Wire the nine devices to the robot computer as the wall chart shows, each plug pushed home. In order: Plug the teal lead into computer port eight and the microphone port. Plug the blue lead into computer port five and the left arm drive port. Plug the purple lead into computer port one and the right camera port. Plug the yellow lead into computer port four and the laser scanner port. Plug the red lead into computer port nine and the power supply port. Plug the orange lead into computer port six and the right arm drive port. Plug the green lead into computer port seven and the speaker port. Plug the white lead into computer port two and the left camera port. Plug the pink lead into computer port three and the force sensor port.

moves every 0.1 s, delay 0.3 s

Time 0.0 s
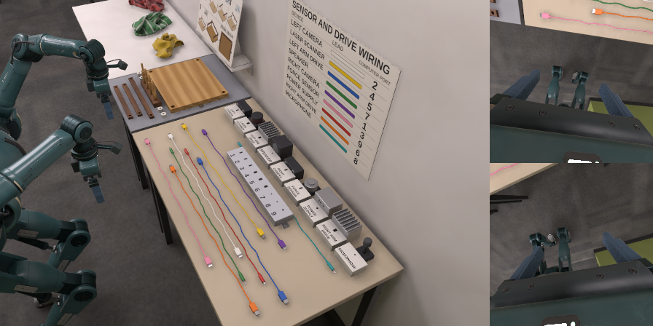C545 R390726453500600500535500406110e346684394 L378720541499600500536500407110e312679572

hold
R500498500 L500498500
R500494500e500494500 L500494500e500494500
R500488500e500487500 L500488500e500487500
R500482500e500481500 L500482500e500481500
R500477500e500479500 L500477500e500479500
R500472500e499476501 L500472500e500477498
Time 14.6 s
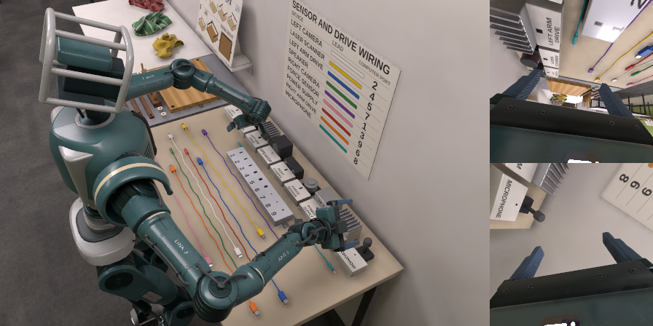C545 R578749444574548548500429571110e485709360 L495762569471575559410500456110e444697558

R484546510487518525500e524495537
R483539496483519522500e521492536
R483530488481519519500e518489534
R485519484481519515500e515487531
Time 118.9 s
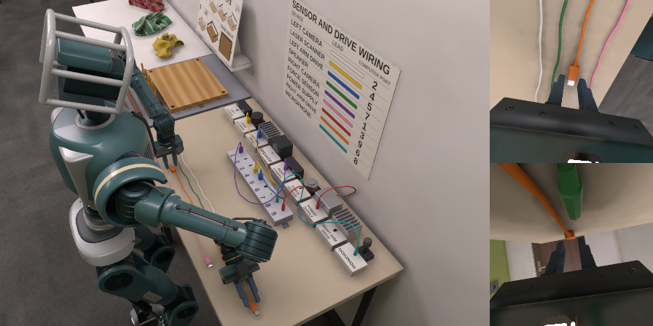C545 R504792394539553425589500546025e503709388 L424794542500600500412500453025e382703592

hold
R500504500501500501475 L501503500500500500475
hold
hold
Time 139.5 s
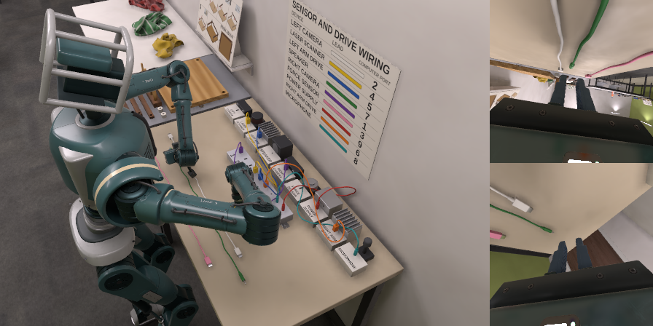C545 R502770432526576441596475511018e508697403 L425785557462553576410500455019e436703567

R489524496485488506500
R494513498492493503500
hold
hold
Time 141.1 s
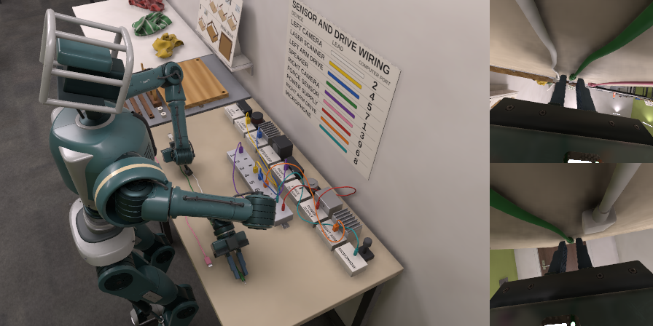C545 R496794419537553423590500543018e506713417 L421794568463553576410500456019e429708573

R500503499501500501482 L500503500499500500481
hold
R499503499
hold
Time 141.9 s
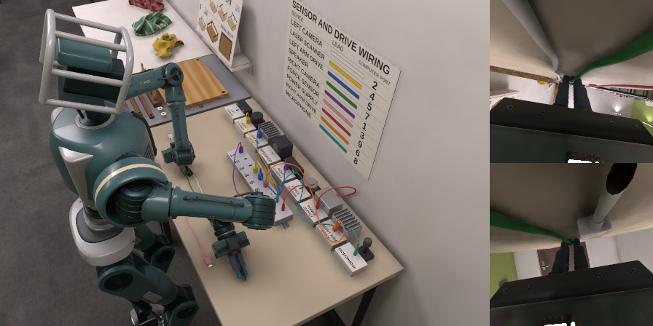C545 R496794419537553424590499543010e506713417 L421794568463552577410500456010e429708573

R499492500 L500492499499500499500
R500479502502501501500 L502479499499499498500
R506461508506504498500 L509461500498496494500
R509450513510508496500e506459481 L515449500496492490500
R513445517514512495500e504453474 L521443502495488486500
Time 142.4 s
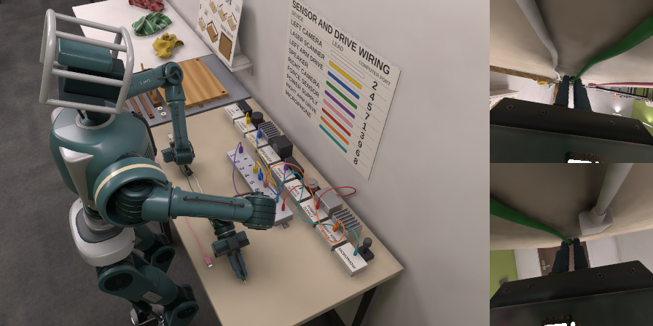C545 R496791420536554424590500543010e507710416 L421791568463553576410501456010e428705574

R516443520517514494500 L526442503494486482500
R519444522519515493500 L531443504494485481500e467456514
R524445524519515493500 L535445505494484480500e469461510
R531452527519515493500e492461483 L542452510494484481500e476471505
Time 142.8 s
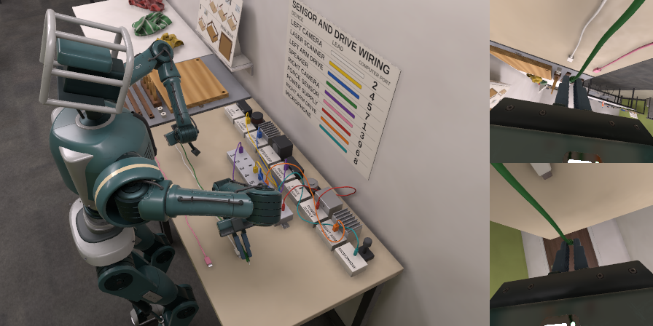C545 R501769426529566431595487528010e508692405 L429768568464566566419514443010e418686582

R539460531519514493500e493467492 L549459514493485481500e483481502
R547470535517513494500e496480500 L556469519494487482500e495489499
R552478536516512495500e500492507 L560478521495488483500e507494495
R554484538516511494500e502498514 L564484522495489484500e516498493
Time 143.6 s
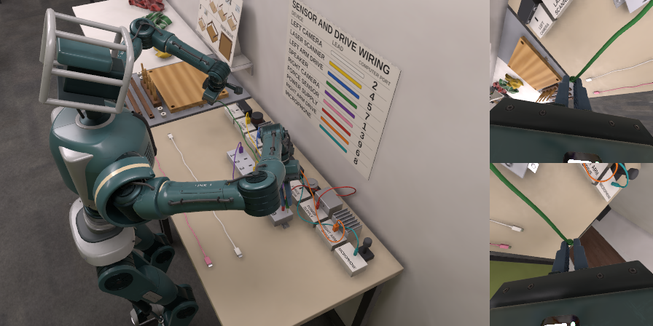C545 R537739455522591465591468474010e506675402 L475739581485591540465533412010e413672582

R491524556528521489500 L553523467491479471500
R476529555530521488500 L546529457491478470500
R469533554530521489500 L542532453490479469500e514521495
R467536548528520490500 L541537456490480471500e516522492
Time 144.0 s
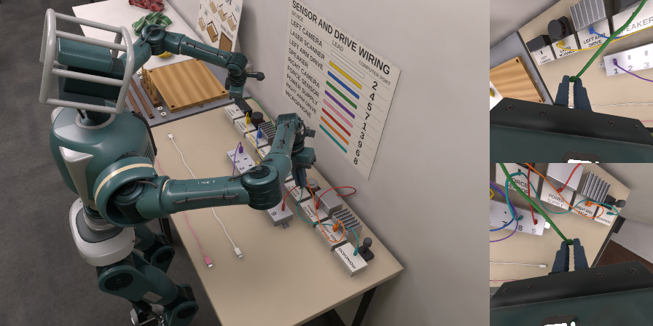C545 R540745478529595493575473439010e508680409 L499745573512595528504528404010e421678579

R466540542526518491500 L540542462491482474500
R469546530521514493500 L537549473493486480500
R475549519515510495500e499535514 L531551483495490485500
R485542510508506498500e498528511 L520544492497494491500
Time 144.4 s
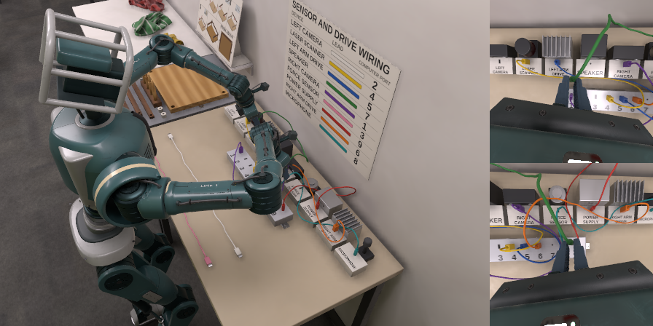C545 R529757495542589516554490417010e509690413 L514758558537590524535510407010e428687575

R493531506504502499500e498519508 L510533496
R499517502 L503518498
hold
hold
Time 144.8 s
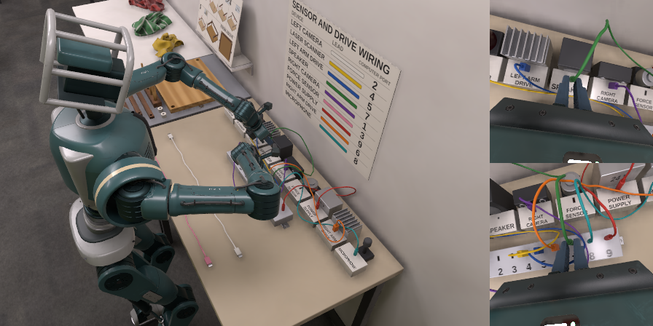C545 R522775501547585524545500411010e508701417 L524775554547585524545500411010e434699570

L499501500
hold
hold
hold
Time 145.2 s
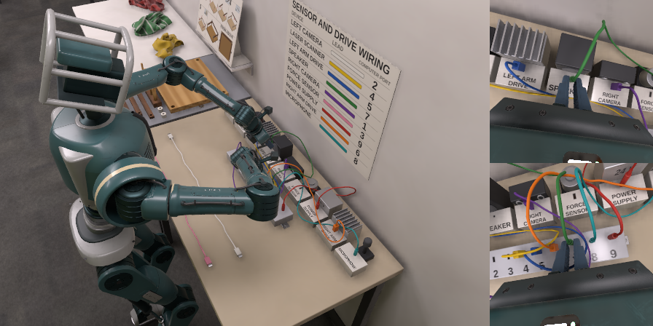C545 R522776501547585525546500411010e508702418 L524776554547585524545500410010e435700569

hold
R499502500501501500500 L502503501
R498505500 L505506502499500500500
R498509499501501500500 L505509502
R499510500 L502511501
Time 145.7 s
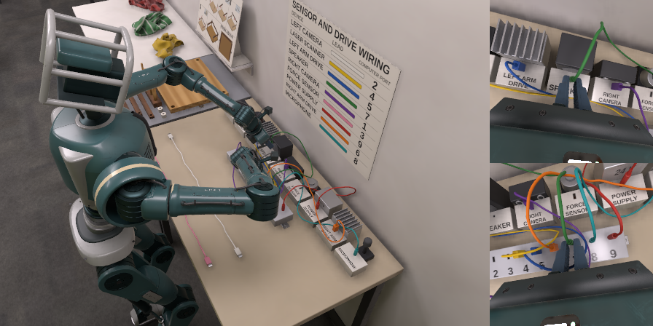C545 R522776501547584525546500411010e508703418 L524776554547585524544500410010e435701569

R499510500 L500511500
R500509500 L501509500
R502507500 L502506501
R502505501 L502504501
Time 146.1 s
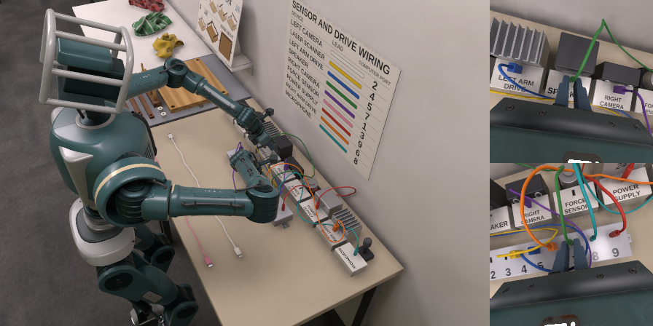C545 R521780501548584525544502410010e508705418 L525781555547585523545499410010e436703568

R499503500 L499504500
R497504499 L497505499
R497504499 L497505499
R497503499500500501500
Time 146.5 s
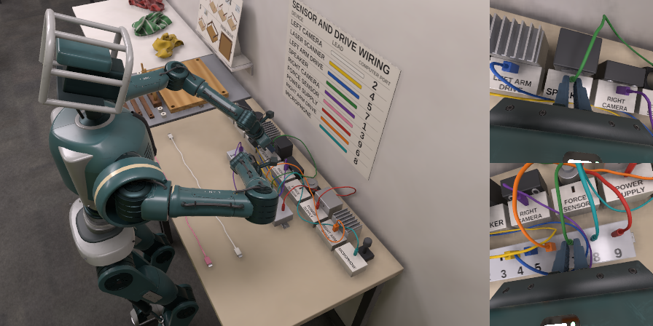C545 R522781501548584525544501410010e507706418 L525782555547585523544499410010e436705567

hold
hold
R497509499499500503500 L497510499499500502500
R497515499 L497516499499499503500e503505495
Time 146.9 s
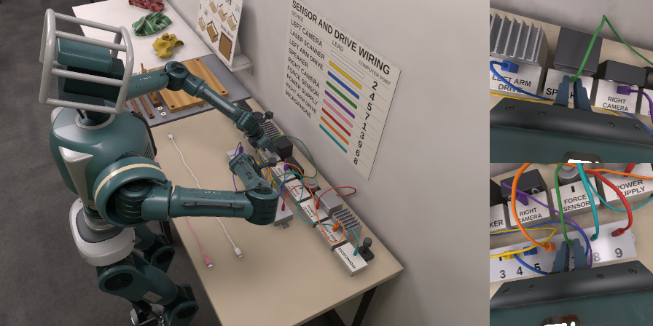C545 R521782501549583526544502410010e507707418 L525783555548584523544499410010e436705567

R496518499499499503500 L496518498e504505494
R496517499 L496518498499500503500
R498516500 L498516499
R499512501 L500513500
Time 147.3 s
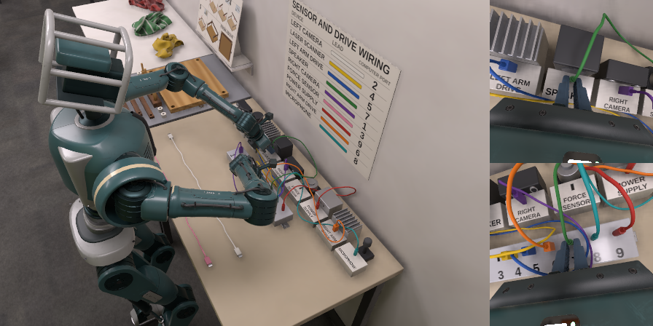C545 R521783500549583526544502410010e507708418 L525785555548584524545500411010e436705566

R499508501 L500509500
R499504500 L499505500
R498503500 L499504500
hold
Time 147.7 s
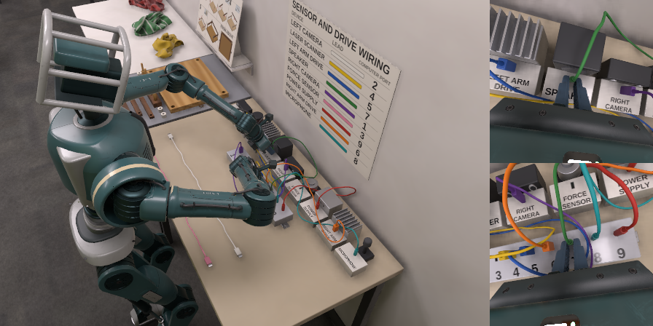C545 R521784501548584526545502410010e507709419 L525785555547585523545500411010e437706566

hold
R500500500500500500500 L500500500500500500500
hold
hold
hold
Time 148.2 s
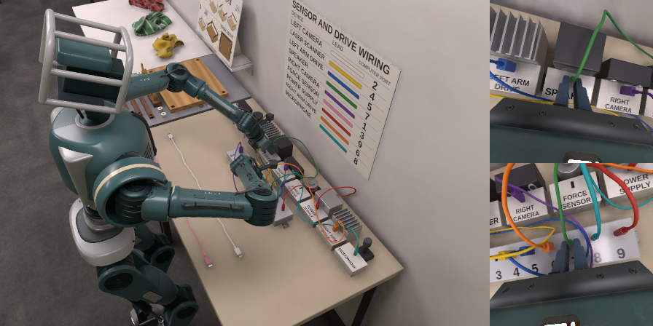C545 R522784501547584525545502411010e507708418 L525785555547586523545500411010e436705566

R500500500500500500510 L500500500500500500510
R500500500500500500508 L500500500500500500508
hold
hold
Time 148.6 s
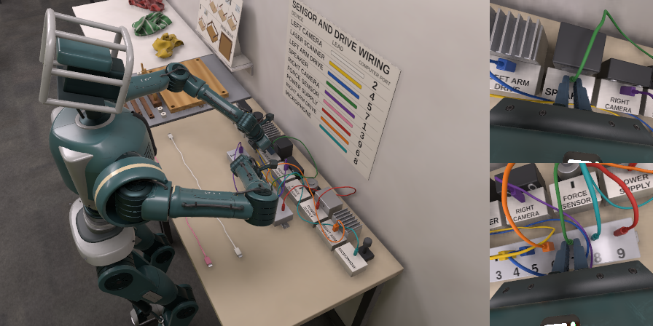C545 R522784501547584525545502411014e507708418 L525785555547586523545499411015e436705566

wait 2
R498498499 L499497500
R493492496500500501500 L496488498500500501500
R487483493 L492474498500501502500
R481474490 L486459498502504505500
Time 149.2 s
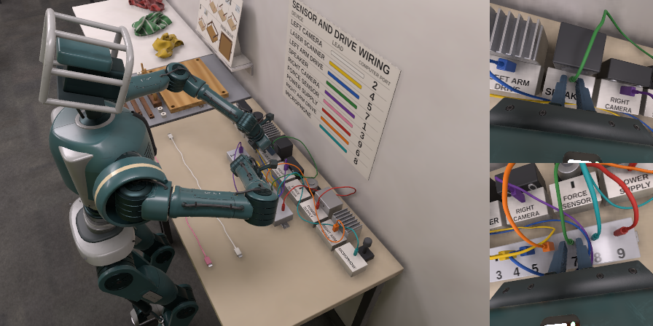C545 R521784501547585525545502411018e507708418 L525785555547586523545499411018e436705566

R478466488 L479451500504508511500e491463513
R480458489499499500500e503477490 L471449504506513518500
R484457489498495501500e502473489 L461456509507517523500
R487461485495488502500e501470481 L447472513508519526500
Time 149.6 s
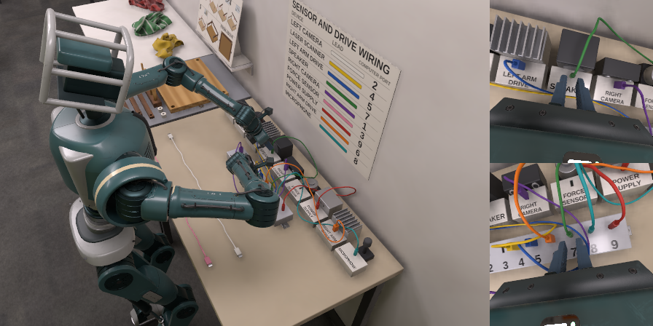C545 R515776497546585525545502411018e508704414 L521773554543587523541503409018e433695571

R488472476492481503500 L437487517509519527500
R488488467490475504500 L432496519509519527500
R487502460489472504507 L430498519509519526507
R486510457488471504500 L430499520509519526500
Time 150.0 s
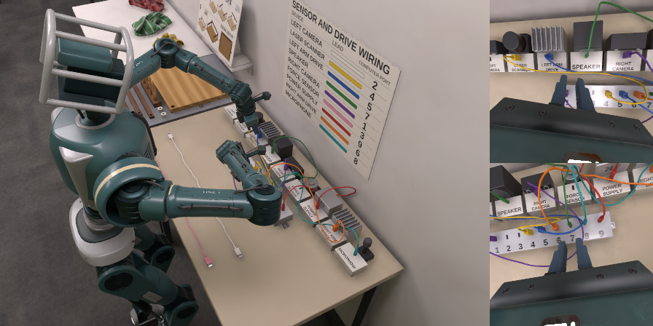C545 R509759491542587527555499416018e508692405 L503757558520595525514522404018e426683576

R486512456488471504500 L430501520509519527500e478491511
R487513457489471504500 L432507520509518527500e483495508
R487514457489471505500 L433512520509518527500e484498508
R487515457488471505500 L434517520509519526500e487503507
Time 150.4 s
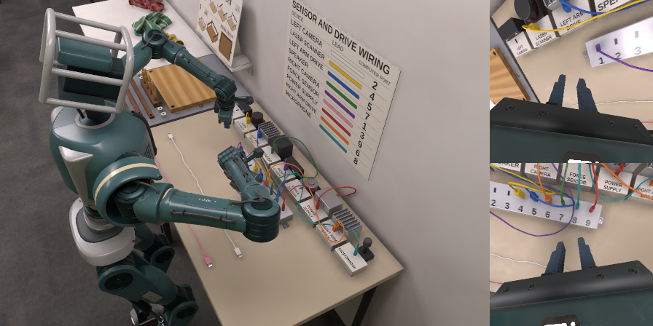C545 R503760475527593526583491445025e504690387 L474756565494593535478533408025e416679582

R488517458488471504500 L437521520509519526500e492507505
R489522462488470504500 L439525519509519527500e497515504
R491528467489470504500 L445530517509519526500e500526504
R493535473489471504500 L455540515509519526500e513535498
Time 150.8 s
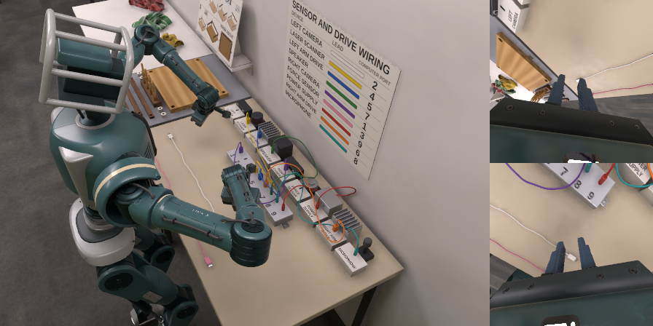C545 R498767454511598518599490490025e498689374 L444763575471580553439528426025e410679585

R494536479489473503500 L466545512508517524500
R496531485491478503500e506515509 L478540508506514519500e516542491
R497521490494485502500 L487528504504509512500e506534495
R498509495 L493513502502504506500
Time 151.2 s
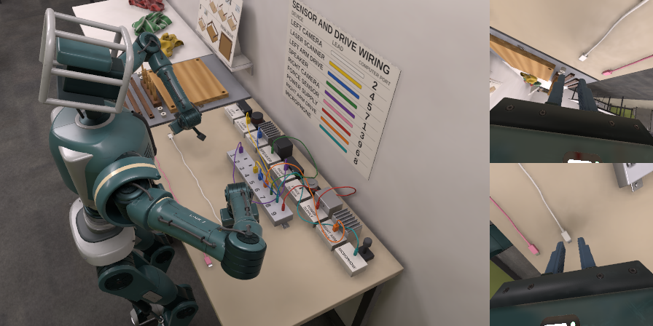C545 R495779444503600506596496527025e498692373 L426776580463562569417511445025e415692584

L498504501
R500500500500500500500 L501500500
hold
hold
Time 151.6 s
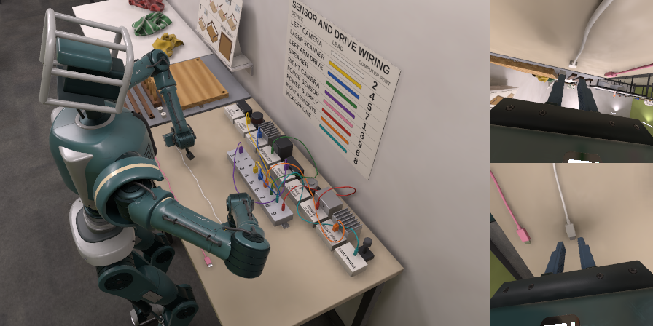C545 R494786440500600499590500544025e499695374 L421785582462552576411500455025e416701583

R501506500 L497503507e490503505
R502512499 L493506514e480508509
R501516499501500500500 L490511519499500499500e475511510
R501516500 L490514520e475511509
R500515500e499512501 L493515514e481512506
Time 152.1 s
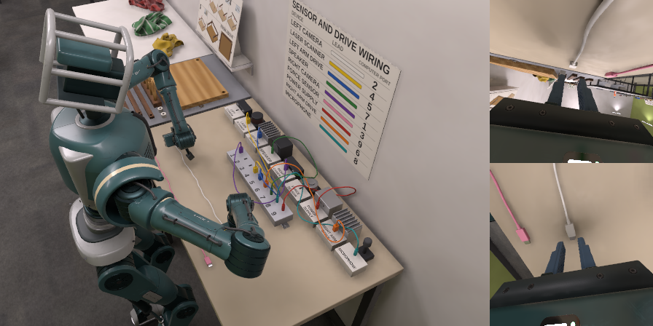C545 R494788440500600499590500544025e499696375 L420787585462552576411500455025e413703585

R501513500e499513500 L496515507e488516501
R500510499e499509500 L499512502
R500507500e500504500 L500508501
R500504500 L500504501
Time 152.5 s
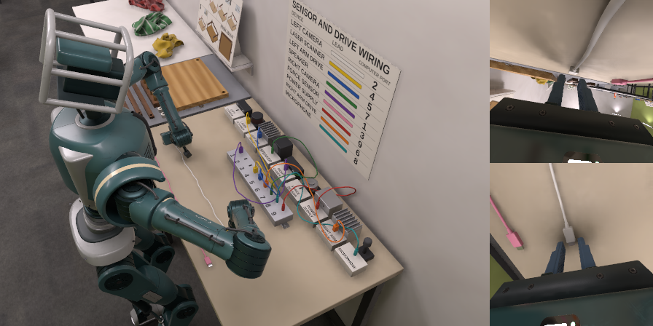C545 R494795440500600500590500544025e499701376 L417793591462553576411500455025e405708587

hold
hold
R500503500499500501476 L500503500499500500475
hold
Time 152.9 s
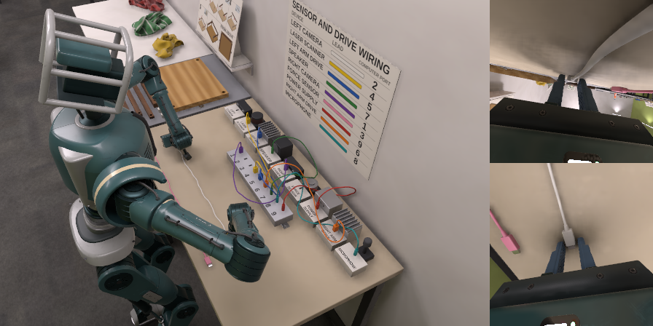C545 R494796440501600501590499544024e499702376 L417794591462553576410500455025e405709587

hold
hold
L499503501
hold
hold
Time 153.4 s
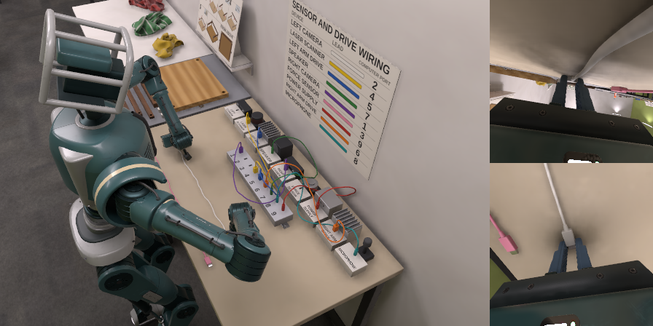C545 R495796440501600501590499544016e499702376 L417794591462553576411500455016e405710587

hold
R498492500 L501491500
R500479502500500502500 L503478498498501499500
R507460508503500502500 L510461497495500497500
R511449511506500503500 L516450497492500496500
R515443516509500504500 L524443498488499494500
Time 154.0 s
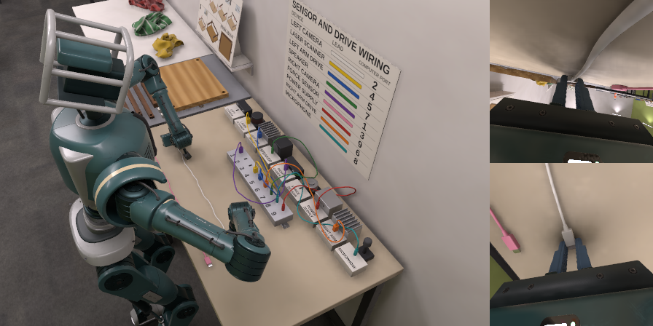C545 R495792441500600500590500544016e498700375 L417790591463554575410500456016e403707588

R518442518511500506500 L529443498484500493500
R523443520512499506500e494482493 L534443499483500492500e477466503
R528446521512499506500 L538446500483500492500
R536453523511500506500 L546453503483500492500
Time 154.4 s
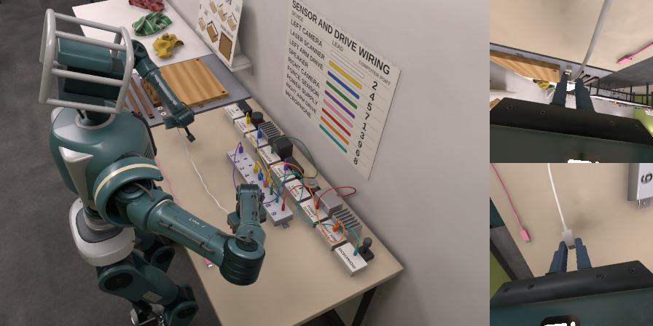C545 R501769446494599512590500544016e495693369 L426768589468569565410500456016e392692592

R543459525511500506500 L553461506483500492500
R549469527510500506500 L559471510485500493500
R554476527510500505500e517496530 L564479512487500493500
R556483528509501504500e519498537 L566485513487500493500
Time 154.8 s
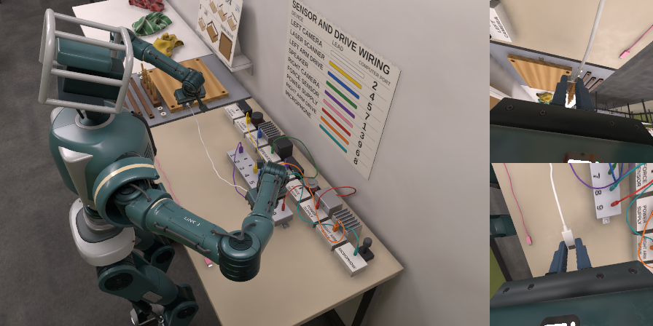C545 R515749456486595528589500545016e496688371 L445748590477586546410500456016e390683591

R556485530510501504500e519502542 L568488511487500493500
R548491536512500505500e517509545 L566494500484500491500
R537498541514500507500e514514547 L563503485480500490500
R518507546517501508500 L551514465477500488500
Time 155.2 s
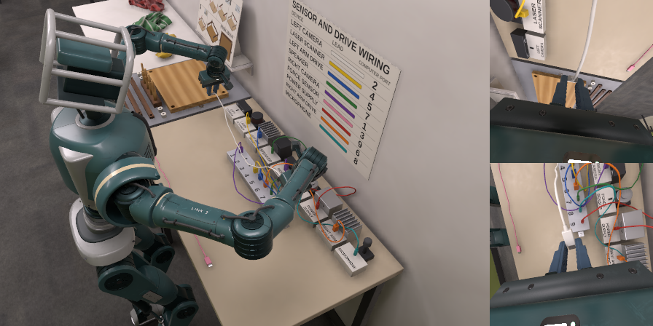C545 R537740468479589540589501545016e504687385 L472740595486595527410500456016e406680587

R501514548518501508500 L538524448474500487500e514519495
R489518545518501508500 L526530438474500486500
R484518541516500508500 L519533434474500487500
R484517534514500507500 L510538436476499488500
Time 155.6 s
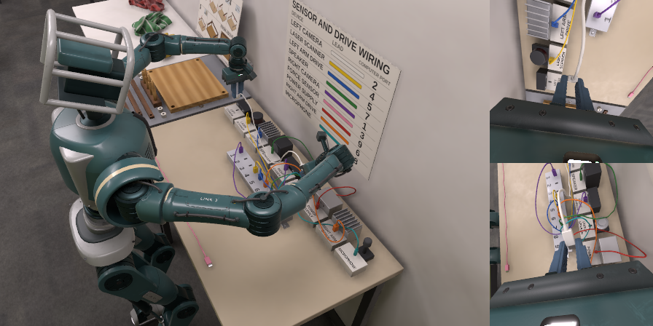C545 R546741486469575559589501546016e508695402 L494744583502600496410500456016e418686582

R487514528512500506500 L504542440478499490500
R491510521509501505500 L497547452482500492500e490534502
R493507516507501504500 L493551464487500494500e491531500
R495505511505500502500 L494546480493500497500
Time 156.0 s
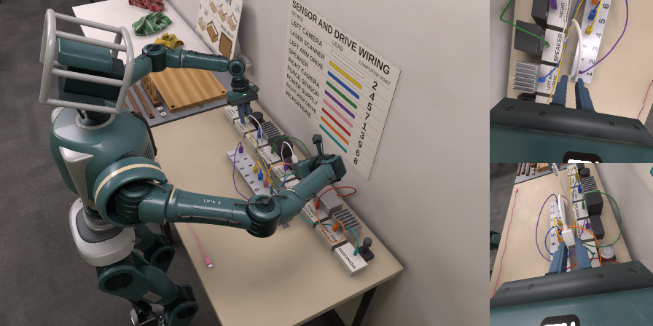C545 R540748501462556573589500546016e508706408 L500760555520590460410501455016e415699584

R497504507503500501500e498511504 L497534491497500499500
R499502504 L500518498
hold
hold
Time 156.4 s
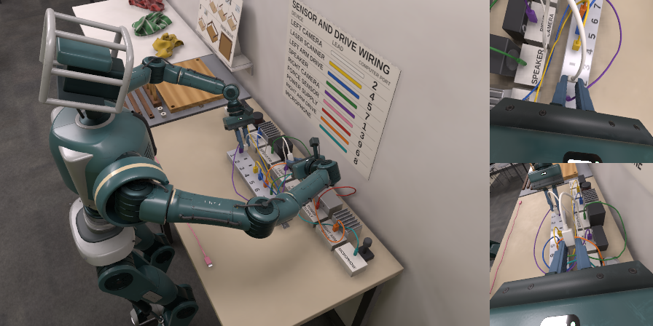C545 R538750506461550577589500546016e507711411 L499776547524584452410500455016e414710583

hold
hold
hold
hold
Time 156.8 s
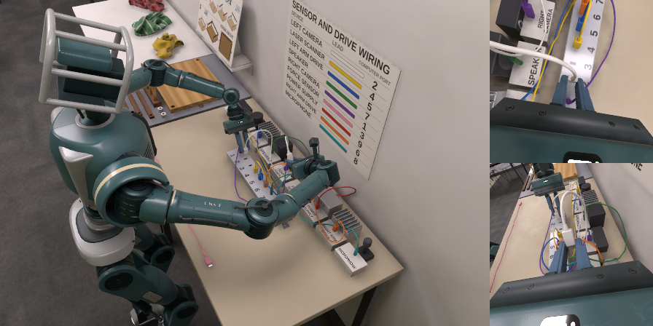C545 R538750506461550577589500545016e507712411 L499777547524585452410500455016e414711582

hold
L500503501
L500506501
L500509501500500499500
L500510500
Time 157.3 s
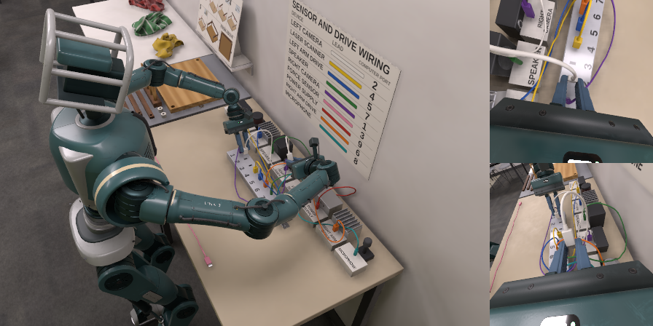C545 R538750506461550577589500545016e507712411 L499777548524585452410500455016e414711582

L499511500
L500510500
L501507499
L501505499
